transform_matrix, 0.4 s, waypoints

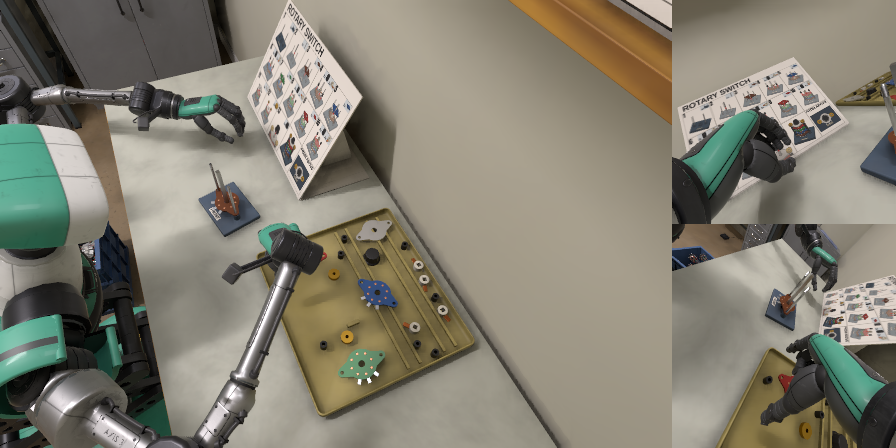R 528 -153 62, 0 0 -100, 4 100 0, 71, tips 15 -12 123, 15 104 124, 6 44 74, -10 40 66, -21 39 60. L 569 224 78, 50 -43 -75, -75 22 -63, 20, tips 15 -30 124, 21 -64 125, 4 -65 125, -12 -65 122, -27 -67 109. Base. Camera 432 -577 806, 27 51 -82, 89 -45 2
right matrix: -0.999 0.035 0.000 0.528 0.035 0.999 0.003 -0.153 0.000 0.003 -1.000 0.062; gripper: 0.071; thumb: 0.015 -0.012 0.123; index: 0.015 0.104 0.124; middle: 0.006 0.044 0.074; ring: -0.010 0.040 0.066; little: -0.021 0.039 0.060
left matrix: -0.433 -0.747 0.504 0.569 -0.876 0.217 -0.431 0.224 0.213 -0.628 -0.749 0.078; gripper: 0.020; thumb: 0.015 -0.030 0.124; index: 0.021 -0.064 0.125; middle: 0.004 -0.065 0.125; ring: -0.012 -0.065 0.122; little: -0.027 -0.067 0.109
base: 0.000 0.000 0.000

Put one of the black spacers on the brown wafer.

right matrix: -0.999 0.045 0.003 0.528 0.045 0.999 -0.003 -0.153 -0.003 -0.003 -1.000 0.053; gripper: 0.047; thumb: 0.016 0.007 0.124; index: 0.015 0.091 0.125; middle: 0.006 0.044 0.073; ring: -0.010 0.040 0.065
left matrix: -0.433 -0.747 0.503 0.569 -0.876 0.217 -0.431 0.224 0.213 -0.628 -0.749 0.079; middle: 0.004 -0.063 0.124
